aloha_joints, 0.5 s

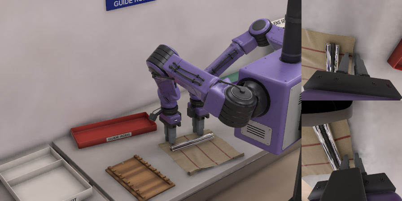R joints 97 18 53 93 -62 -65 12, 459 -59 815, -6 2 -100, 96 -28 -6, 20. L joints 107 5 36 84 -41 -53 -38, 499 70 815, -5 1 -100, 96 -28 -5, 20. Torso joints 781. Base. Camera -582 1209 1815, 64 -61 -46, -70 -72 -2
[1.862, 0.086, 0.624, 1.464, -0.713, -0.927, -0.664, 0.22, 1.687, 0.321, 0.928, 1.623, -1.088, -1.126, 0.209, 0.22, 0.781, 0.000, 0.000, 0.000]

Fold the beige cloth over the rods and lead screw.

[1.866, 0.087, 0.617, 1.484, -0.734, -0.906, -0.651, 0.11, 1.692, 0.319, 0.916, 1.642, -1.117, -1.106, 0.231, 0.10, 0.781, 0.000, 0.000, 0.000]
